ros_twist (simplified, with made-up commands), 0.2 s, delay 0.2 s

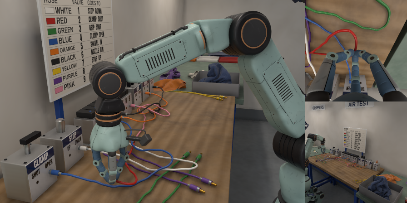R 452 260 72, 3 -1 -100, 44 90 1, 0, tips 0 -14 147, 4 2 148, -5 0 148. Base. Camera 175 803 461, 28 -91 -30, -96 -29 -1

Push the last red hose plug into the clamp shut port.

twist: {linear: {x: -0.005, y: 0.038, z: 0.005}, angular: {x: 0.00, y: -0.03, z: 0.44}}
gripper: {position: 0.050}
thumb: {thumb_x: 0.000, thumb_y: 0.000, thumb_z: 0.000}
index: {index_x: 0.000, index_y: 0.000, index_z: 0.000}
middle: {middle_x: 0.000, middle_y: 0.000, middle_z: 0.000}
cmd_vel: {linear: {x: 0.000, y: 0.000}, angular: {z: 0.00}}
